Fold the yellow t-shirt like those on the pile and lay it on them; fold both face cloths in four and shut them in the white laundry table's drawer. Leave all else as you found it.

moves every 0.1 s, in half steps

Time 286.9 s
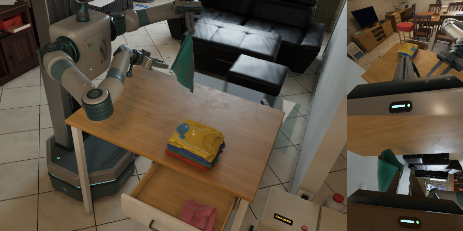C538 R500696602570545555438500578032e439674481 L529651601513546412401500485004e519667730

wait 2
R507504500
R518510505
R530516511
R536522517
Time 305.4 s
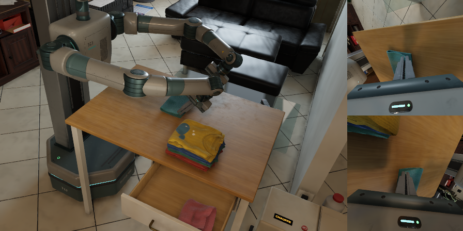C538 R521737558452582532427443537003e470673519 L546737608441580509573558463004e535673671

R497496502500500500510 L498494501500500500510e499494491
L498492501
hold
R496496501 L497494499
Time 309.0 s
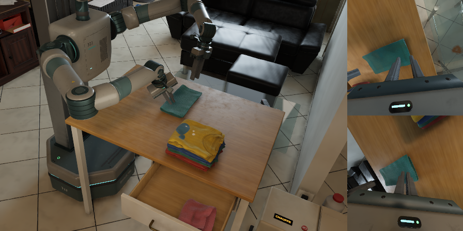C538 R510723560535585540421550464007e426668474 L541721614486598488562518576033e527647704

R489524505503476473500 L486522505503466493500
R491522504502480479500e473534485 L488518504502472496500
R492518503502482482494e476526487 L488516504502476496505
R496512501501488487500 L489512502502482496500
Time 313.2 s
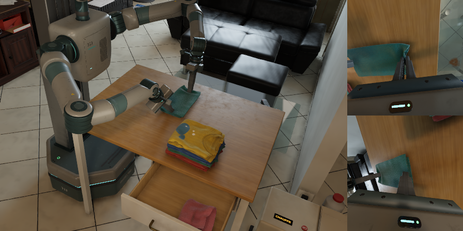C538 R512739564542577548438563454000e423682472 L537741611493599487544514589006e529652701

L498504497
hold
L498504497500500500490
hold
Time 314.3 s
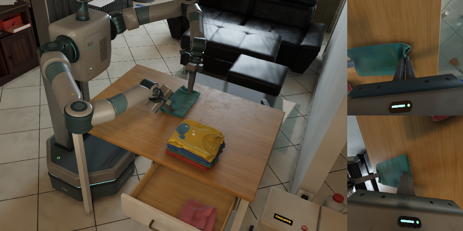C538 R512739564542577548438563454000e423682472 L537740611494599488544514589004e529652700

L494458492507500495500
L493452490509500496500
L491448484509502496500
L488446479511500495500
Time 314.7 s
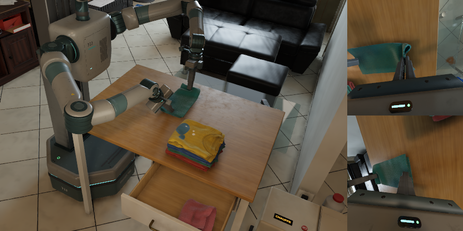C538 R512739564542577548438563454000e423682472 L536734609496600492544509589004e529647697

L483446473511500495500
L478450469513500494500
L478456464513500494500e495452433
L478460464514500493500e495456426
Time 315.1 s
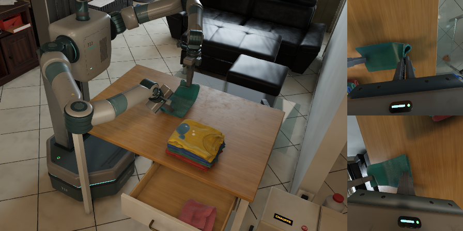C538 R512739564542577548438563454000e423682472 L533726604499600498545503589004e529641689

L477466463516500491500e494460421
L478472462516500491500e494468417
L478476457516500491500
L478478454516500491500
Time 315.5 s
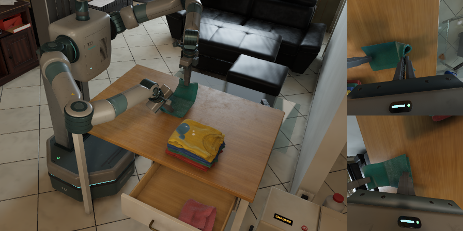C538 R512739564542577548438563454000e423682472 L530721598503600506545493589004e527634677

L478482457514500493500
L480486460513500494500
L484490470511500495500
L488492479
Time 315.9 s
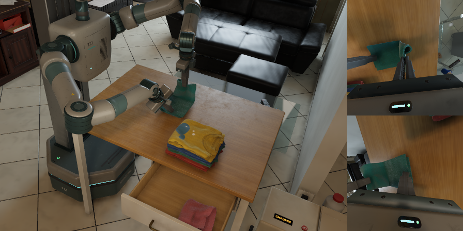C538 R512739564542577548438563454000e423682472 L527719591506599514544485589004e525631665

L492496488
hold
L497498499
hold
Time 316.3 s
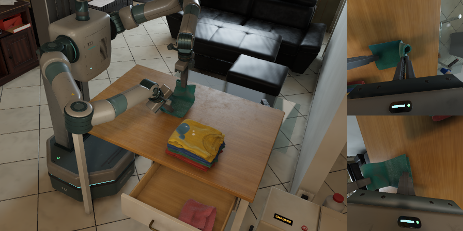C538 R512739564542577548438563454000e423682472 L526718590507599515544483588004e525630662

L498498501502500499500
hold
hold
hold
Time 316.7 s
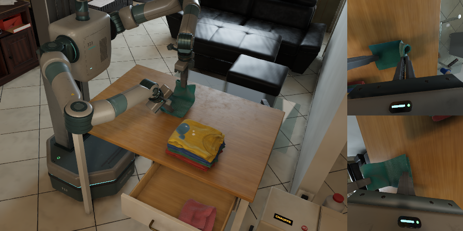C538 R512739564542577548438563454000e423682472 L526718590507599515544483588004e525630661

hold
hold
hold
R495490496 L497498499
R489480491 L496496498502500499500
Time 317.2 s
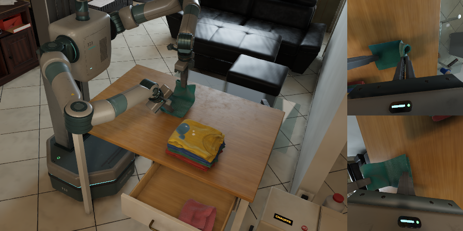C538 R511739564542577548438563454000e423682472 L526718590507599516544483588004e525630661

R475466478 L493496493505500497500
R460454467500500500514 L490496490508500497500
R443450452499500498508 L489498484511500495500
R426452442e408472462 L485500479513500494500
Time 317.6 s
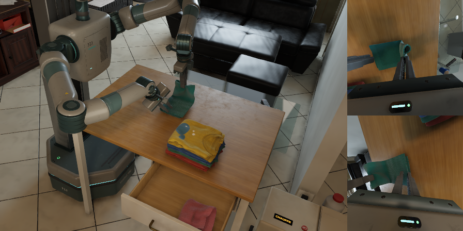C538 R506733559542577548438563454006e416679469 L525718588509598519544480588004e524630657

R418460435498500497506e396476462 L485500474514500493500
R413468431498500497512e385480463 L483502473516500491500
R411476430 L485504471516500491500
R411476428499498498510 L485506471516500491500
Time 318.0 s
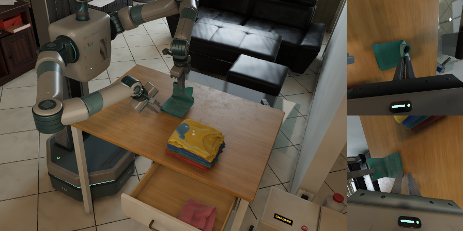C538 R493727548544577547439564453018e398675463 L523718584513596527543471585004e521629647

R411478423 L484510470515500490500
R413476419497500499511 L481514469515500490500
R416476417 L479518466513502491500
R417478419496500501500 L481522465514500493500
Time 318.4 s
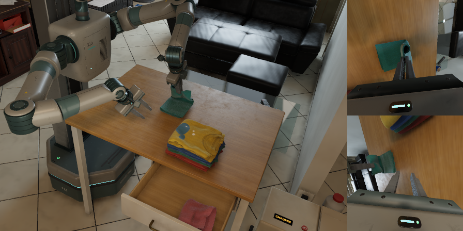C538 R479724535545577546440564453039e377674460 L520721578517592534541462583004e517630635

R425480423495500503500 L482524464514500493500
R432484430495500503511e405492507 L484526463514500493500
R449486443e430492507 L482528464513500494500
R463490460e449494506 L481530465512502492500
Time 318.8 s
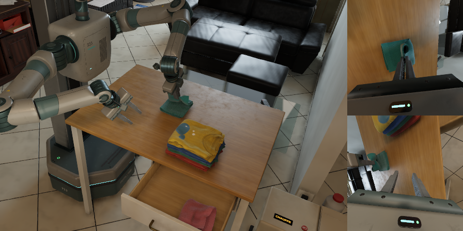C538 R468721523544578544439562451050e361673460 L517725572520589542540454579004e513634623

R480494478 L481530469510500493500
L485532474508500494500
L489530476507500495500
L490532478505500497500
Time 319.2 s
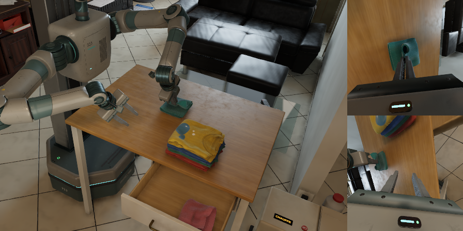C538 R466721520544578544439562451050e357673461 L515730567523586546538449577004e509639614

L489528481505500497500
L490526485
L493520490503502498500
L495516496
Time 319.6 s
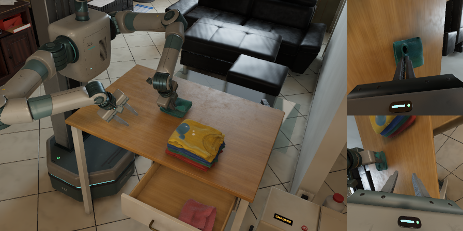C538 R466721520544578544439562451050e357673461 L513734564524584548538446576004e507643609

hold
L498502501
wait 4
L501498504
hold
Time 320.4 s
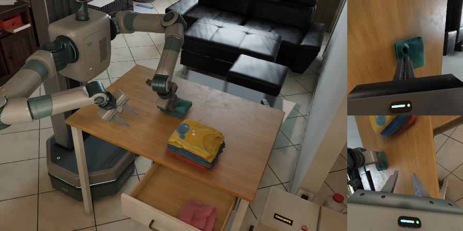C538 R466721520544578544439562451050e357673461 L513736563524584548538446575004e507644608

hold
L499498503500498500515
R499498503 L499498503500498500504
L499496503500498500510
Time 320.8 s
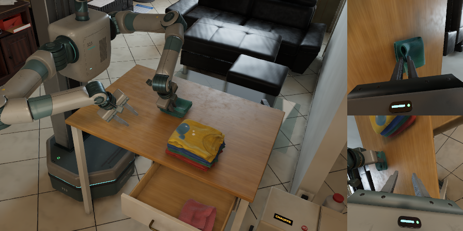C538 R466721520544578544439562451050e357673461 L513736564524584548538446575007e507644608

L499494503500500500500
L499494503500500500508
L499494503
hold
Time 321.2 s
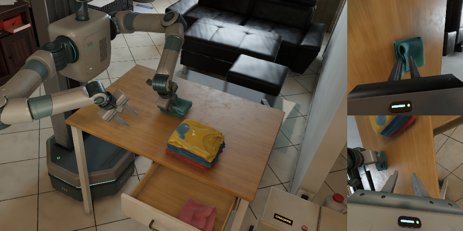C538 R466721520544578544439562451050e357673461 L513735564524584549537446575022e507644608

hold
L496496498
L493496490498500501500
L487494477495500503500
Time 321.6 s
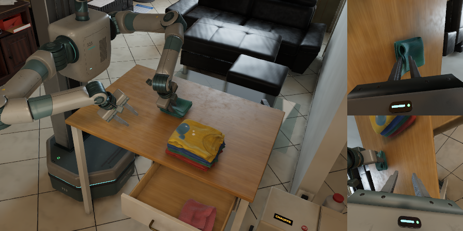C538 R466721520544578544439562451050e357673461 L513735563524584548538446575022e507644608

L482492466489500505500
L479484463483500507500
L483472468478500510500e506478515
L491458480473500514500
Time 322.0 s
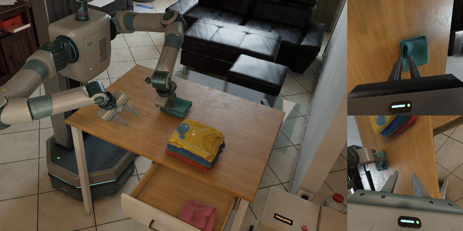C538 R466721520544578544439562451050e357673461 L510732557520589541540455580022e506643608

L497446492470500516500
L508438512467500516504
L518434529467500516500
L530432547467500516500
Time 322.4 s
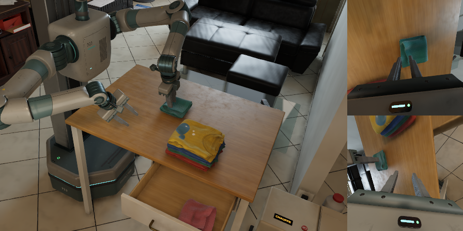C538 R466721520544578544439562451050e357673461 L512723558513596525543472586026e512635621

L536434560468500517500
L541442569468500517505
R499498503 L540454572470500516500
L539468575473500514500
